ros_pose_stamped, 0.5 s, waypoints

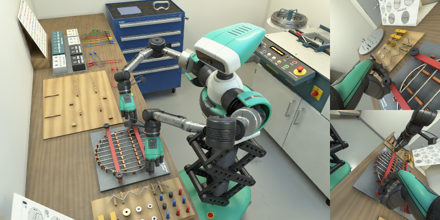R 468 -145 64, 1 -1 -100, 4 100 -1, 22, tips 14 29 123, 24 67 125, 6 65 125, -9 40 61, -21 39 55. L 476 175 64, 0 0 -100, -28 -96 0, 22, tips 15 -28 124, 23 -66 125, 6 -65 125, -10 -40 62, -21 -40 56. Base. Camera 689 890 965, -28 -73 -63, -94 35 1
right_pose: {position: {x: 0.4681, y: -0.1453, z: 0.0637}, orientation: {x: 0.019, y: 1.000, z: -0.003, w: 0.005}}
right_gripper: {position: 0.0222}
right_thumb: {thumb_x: 0.0138, thumb_y: 0.0289, thumb_z: 0.1233}
right_index: {index_x: 0.0236, index_y: 0.0670, index_z: 0.1250}
right_middle: {middle_x: 0.0060, middle_y: 0.0652, middle_z: 0.1245}
right_ring: {ring_x: -0.0094, ring_y: 0.0400, ring_z: 0.0608}
right_little: {little_x: -0.0208, little_y: 0.0393, little_z: 0.0551}
left_pose: {position: {x: 0.4760, y: 0.1754, z: 0.0644}, orientation: {x: 0.990, y: -0.143, z: -0.001, w: 0.000}}
left_gripper: {position: 0.0224}
left_thumb: {thumb_x: 0.0154, thumb_y: -0.0280, thumb_z: 0.1240}
left_index: {index_x: 0.0235, index_y: -0.0656, index_z: 0.1249}
left_middle: {middle_x: 0.0063, middle_y: -0.0652, middle_z: 0.1250}
left_ring: {ring_x: -0.0097, ring_y: -0.0400, ring_z: 0.0622}
left_little: {little_x: -0.0208, little_y: -0.0399, little_z: 0.0560}
base: {forward: 0.0000, left: 0.0000, turn_left: 0.000}

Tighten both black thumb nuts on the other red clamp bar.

right_pose: {position: {x: 0.4670, y: -0.1447, z: 0.0642}, orientation: {x: 0.456, y: 0.890, z: 0.001, w: 0.001}}
right_gripper: {position: 0.0064}
right_thumb: {thumb_x: 0.0169, thumb_y: 0.0421, thumb_z: 0.1203}
right_index: {index_x: 0.0225, index_y: 0.0594, index_z: 0.1229}
right_middle: {middle_x: 0.0061, middle_y: 0.0584, middle_z: 0.1224}
right_ring: {ring_x: -0.0103, ring_y: 0.0410, ring_z: 0.0575}
right_little: {little_x: -0.0209, little_y: 0.0403, little_z: 0.0520}
left_pose: {position: {x: 0.4761, y: 0.1757, z: 0.0651}, orientation: {x: 0.824, y: -0.566, z: 0.001, w: -0.002}}
left_gripper: {position: 0.0069}
left_thumb: {thumb_x: 0.0163, thumb_y: -0.0435, thumb_z: 0.1200}
left_index: {index_x: 0.0224, index_y: -0.0584, index_z: 0.1234}
left_middle: {middle_x: 0.0063, middle_y: -0.0581, middle_z: 0.1230}
left_ring: {ring_x: -0.0096, ring_y: -0.0404, ring_z: 0.0581}
left_little: {little_x: -0.0212, little_y: -0.0410, little_z: 0.0521}
base: {forward: 0.0001, left: 0.0001, turn_left: 0.000}
